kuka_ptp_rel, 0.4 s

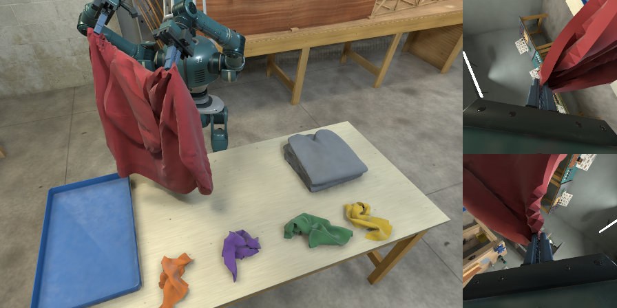R joints 148 37 -87 88 -98 96 -81, 465 -204 1567, 88 -12 -47, 42 67 62, 4. L joints 130 8 -85 39 -104 71 -88, 670 106 1555, 90 -5 -44, -36 49 -79, 4. Torso joints 488. Base. Camera 1392 360 1938, -71 -8 -70, -11 99 0

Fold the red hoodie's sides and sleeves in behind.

R: PTP_REL {A1 -1.06, A2 -1.82, A3 0.44, A4 -1.31, A5 0.02, A6 -1.75, A7 -0.34}
R: GRIP(0.0)
L: PTP_REL {A1 1.44, A2 3.34, A3 -3.39, A4 3.58, A5 1.45, A6 0.34, A7 2.28}
L: GRIP(1.0)
SET_base({forward -0.9, left 0.8, turn_left -2.05})
